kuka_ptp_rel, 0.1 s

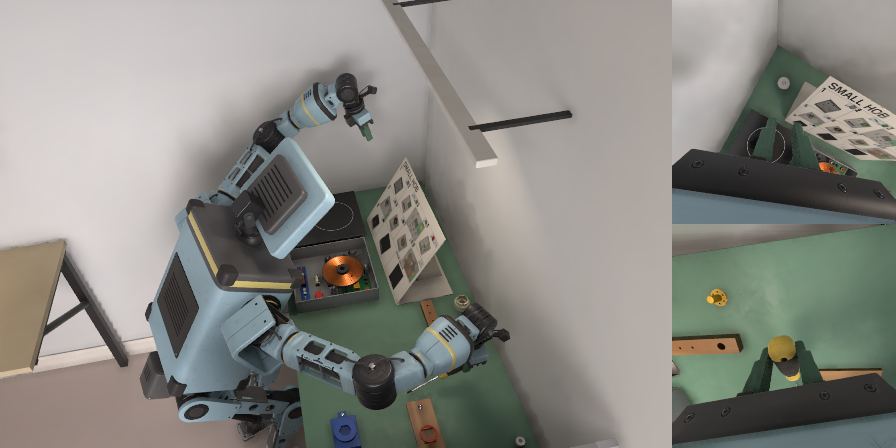R joints 147 64 -116 77 107 -90 19, 537 -493 88, -4 11 -99, -16 -98 -10, 32. L joints 152 25 -84 49 91 -105 25, 662 270 353, 29 -1 -96, 0 -100 1, 22. Torso joints 307. Base. Camera -68 -1159 1454, 28 67 -68, 89 -44 -8

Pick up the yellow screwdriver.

R: PTP_REL {A1 1.58, A2 1.28, A3 0.94, A4 2.98, A5 -4.23, A6 2.54, A7 2.26}
R: GRIP(29.1)
